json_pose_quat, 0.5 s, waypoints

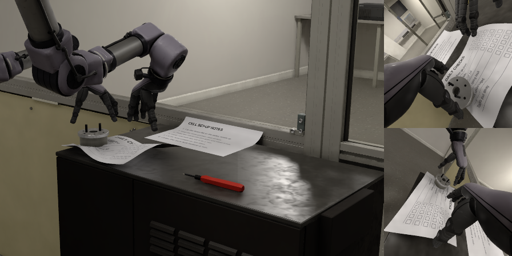R 546 -67 106, 0 1 -100, 32 95 1, 96, tips 15 -12 123, 26 105 124, 5 106 125, -16 106 122, -40 102 103. L 565 145 78, 1 0 -100, -83 55 0, 96, tips 15 12 123, 26 -105 124, 5 -106 125, -16 -106 122, -40 -102 103. Base. Camera -658 -1195 515, 76 60 -25, 63 -78 1
{"right": {"position": [0.546, -0.067, 0.106], "rotation": [0.000, -0.162, -0.987, -0.007], "gripper": 0.096, "thumb": [0.015, -0.012, 0.123], "index": [0.026, 0.105, 0.124], "middle": [0.005, 0.106, 0.125], "ring": [-0.016, 0.106, 0.122], "little": [-0.040, 0.102, 0.103]}, "left": {"position": [0.565, 0.145, 0.078], "rotation": [0.002, -0.474, 0.881, -0.001], "gripper": 0.096, "thumb": [0.015, 0.012, 0.123], "index": [0.026, -0.105, 0.124], "middle": [0.005, -0.106, 0.125], "ring": [-0.016, -0.106, 0.122], "little": [-0.040, -0.102, 0.103]}, "base": [0.000, 0.000, 0.000]}

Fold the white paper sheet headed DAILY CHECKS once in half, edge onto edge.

{"right": {"position": [0.547, -0.064, 0.098], "rotation": [-0.004, -0.163, -0.987, -0.007]}, "left": {"position": [0.563, 0.144, 0.038], "rotation": [0.002, -0.462, 0.887, -0.001]}}
